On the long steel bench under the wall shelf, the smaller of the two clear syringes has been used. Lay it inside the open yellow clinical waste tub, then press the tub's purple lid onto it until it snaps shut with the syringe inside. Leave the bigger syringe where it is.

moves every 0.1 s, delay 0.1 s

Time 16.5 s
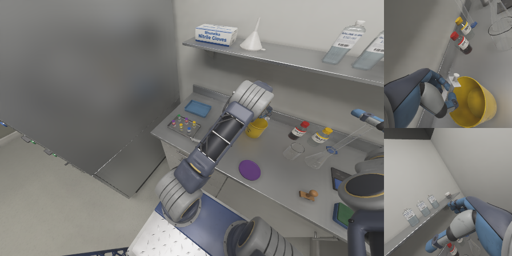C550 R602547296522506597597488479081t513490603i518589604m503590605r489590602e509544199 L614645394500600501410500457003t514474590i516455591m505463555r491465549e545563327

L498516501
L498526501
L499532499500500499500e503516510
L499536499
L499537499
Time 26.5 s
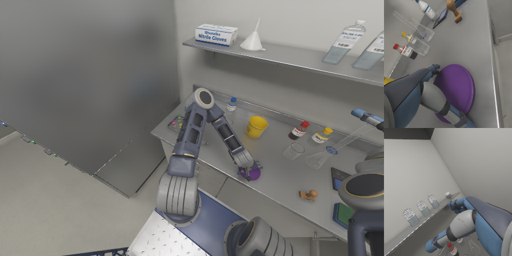C550 R602547296522506597597488479081t513490603i518589604m503590605r489590602e509544199 L583686324494600498404493471081t513520599i522379581m504380593r485379582e509591361

Lt502494503
Lt502494503
Lt502492503m500501501
Lt502490503
Lt502490503
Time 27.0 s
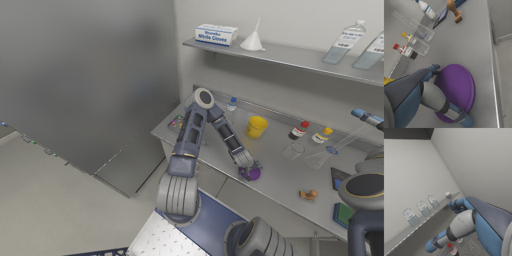C550 R602547296522506597597488479081t513490603i518589604m503590605r489590602e509544199 L583686324493600498404493471081t514514602i522379581m503379593r485379582e509590361

Lt500491503
Lt498492503
hold
hold
L500500500
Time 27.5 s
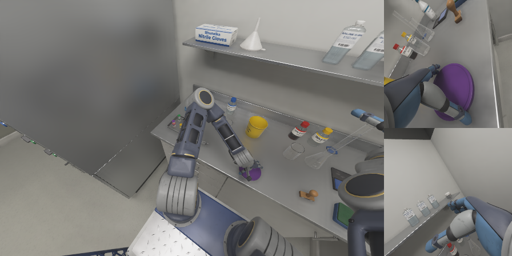C550 R602547296522506597597488479081t513490603i518589604m503590605r489590602e509544199 L583686323493600497404493471081t514511603i522379581m503377592r485379582e510590361

L501499500501500499500
L501498500
L500496499
L499494499
L499493499
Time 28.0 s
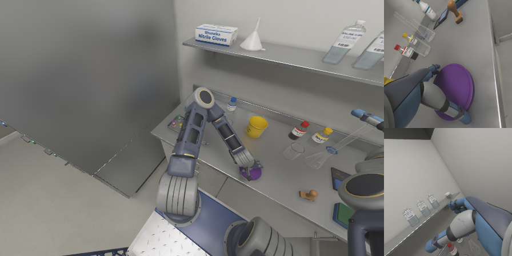C550 R602547296522506597597488479081t513490603i518589604m503590605r489590602e509544199 L584685324494600498404494471081t514510603i522379581m503377592r485379582e509589361

L499492499
L499492499
L500493499
L500495499
hold
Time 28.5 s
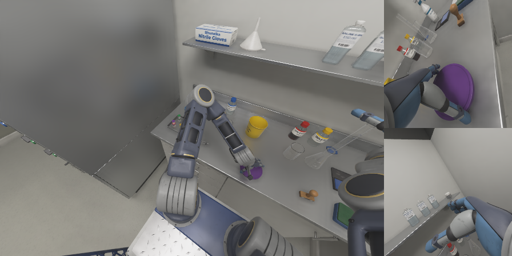C550 R602547296522506597597488479081t513490603i518589604m503590605r489590602e509544199 L584682324494600498404494471081t514510603i522379581m503377592r485379582e509586360

L499498499
hold
hold
L501490502500499500500e497494498
L502480506500499501500
L504466511500498501500
